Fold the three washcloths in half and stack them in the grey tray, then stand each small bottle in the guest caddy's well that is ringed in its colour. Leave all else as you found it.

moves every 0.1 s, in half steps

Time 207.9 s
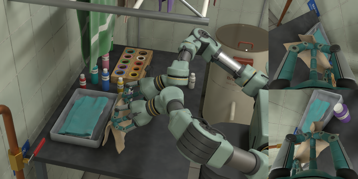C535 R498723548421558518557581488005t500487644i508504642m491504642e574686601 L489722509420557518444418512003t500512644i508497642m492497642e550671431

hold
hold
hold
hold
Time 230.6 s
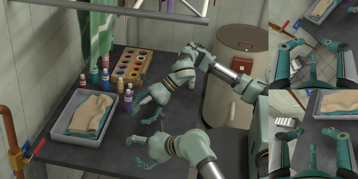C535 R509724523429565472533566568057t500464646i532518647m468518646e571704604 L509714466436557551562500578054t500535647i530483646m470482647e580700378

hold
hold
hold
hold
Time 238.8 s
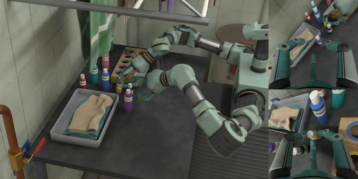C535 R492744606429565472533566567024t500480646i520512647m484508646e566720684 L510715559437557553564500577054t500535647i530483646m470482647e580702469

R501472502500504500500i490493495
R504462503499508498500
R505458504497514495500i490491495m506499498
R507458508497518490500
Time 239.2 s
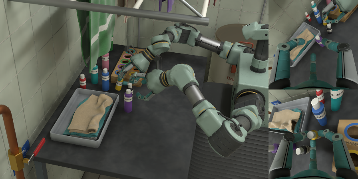C535 R492740606429565474536566566024t500481646i520512647m485508645e566716683 L510715559437557553564500577054t500535647i530483646m470482647e580702469

R509460513496522488500t500505498i491492496m505500499
R511464517498524488500t500504499i493494497m503501500
R511470521498524488500
R512476523498524488500i490492495m502501499
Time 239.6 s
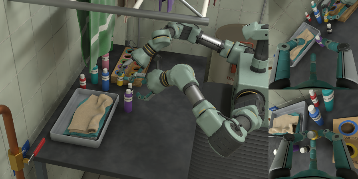C535 R493734609431570481548564560024t500480646i520511647m485509646e567710680 L510715558437557553564500577054t500535647i530483646m470482647e580702469

R515482528497526490500
R520488532497526495500
R526492536499526498500
R531494540499526498500
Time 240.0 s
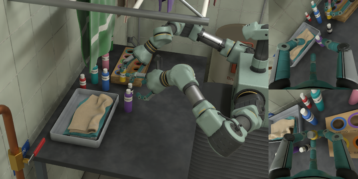C535 R496733614432572490559563551024t500480646i520511647m485509646e568706680 L510715558437557553564500577054t500535647i530483646m470482647e580702469

R535494544500526500500
R536496546500524500500
R536496546500522500500
R536496546500522500500
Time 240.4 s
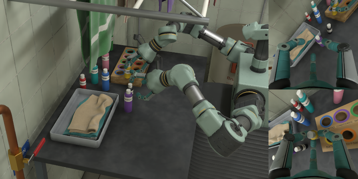C535 R501732621431572499565563543024t500480646i519511647m485509646e571702684 L510715559437557553564500577054t500535647i530483646m470482647e580702469

R537498544500520500500
R535498543500518500500
R530498534500514500500
R521498525
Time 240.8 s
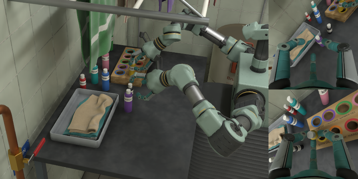C535 R506732628431572506569563536024t500480646i519511647m485510646e574700688 L510715559437557553564500577054t500535647i530483646m470482647e580702469

R513498516t500505498m501499500
hold
R505496504500502500500
hold
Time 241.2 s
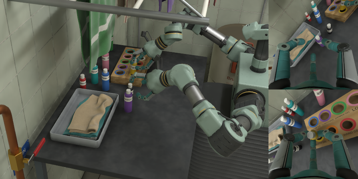C535 R508732629431572507570563534024t500480646i519511646m484509646e575700689 L510715559437557553564500577054t500535647i530483646m470482647e580702469

hold
hold
R503498501499500498500
R503500501501500497500
R504500498500498496500
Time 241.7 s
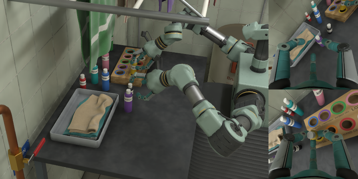C535 R508732629432573508570562534024t500480646i519511646m484509646e575699689 L510715559437557553564500577054t500535647i530483646m470482647e580702469

R505502497501498493500i493492496
R505500497501498493500
R504500498
hold
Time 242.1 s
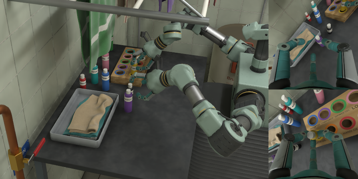C535 R508733629434575507572560535024t500480646i519511646m484509646e575699688 L510715558437557553564500577054t500535647i530483646m470482647e580702469

R503498501499500498500
hold
R503498501
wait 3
R503500501
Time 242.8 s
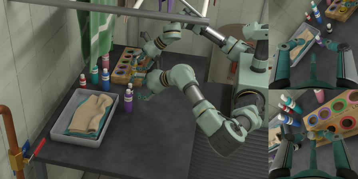C535 R508733629435576507573559535024t500480646i519511646m484509646e574699688 L510715559437557553564500577054t500535647i530483646m470482647e580702469

R500504500499500498500
R500506500
R500508500
R501508502501500497500
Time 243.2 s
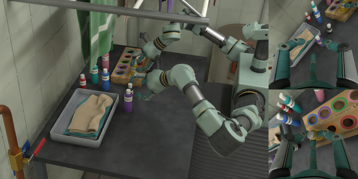C535 R508735628436576507573559535024t500480646i519511646m484509646e574700688 L510715559437557553564500577054t500535647i530483646m470482647e580702469

R501510502
R501512502501500497500
R501512502499500498500
R501510502498500496500
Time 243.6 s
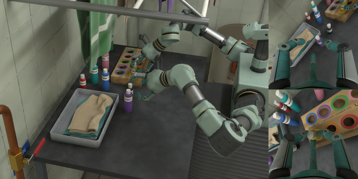C535 R508737629437577507574557535024t500480646i519511646m484509646e574701688 L510715559437557553564500577054t500535647i530483646m470482647e580702469

R501510502
R501508502
R503510501
R503510501
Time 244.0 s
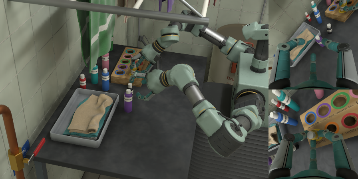C535 R508739629438578507575557534024t500480646i519511646m484509646e573702688 L510715559437557553564500577054t500535647i530483646m470482647e580702469

R504510503
R502510504
R501508502
R503508501
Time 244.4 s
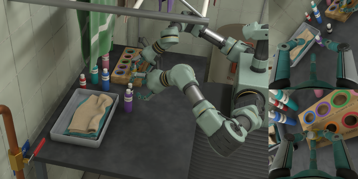C535 R508741629438578507575557534024t500480646i519511646m484509646e573703688 L510715559437557553564500577054t500535647i530483646m470482647e580702469

hold
R503504501
R501498502t500507497i492492496
Ri491492495m502500499
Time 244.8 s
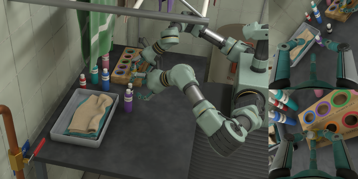C535 R508741629438578507575557534024t500479646i519510646m485509646e573704689 L510715559437557553564500577054t500535647i530483646m470482647e580702469

hold
Ri491491495
Ri492492496
hold
Rt500505498i494494497
Rt500502499i498498499m501500500
R503496501t500499500i501500500m499500500
Rt500498500i502501500m498501500
R503494501t500499500i500500499m499500500
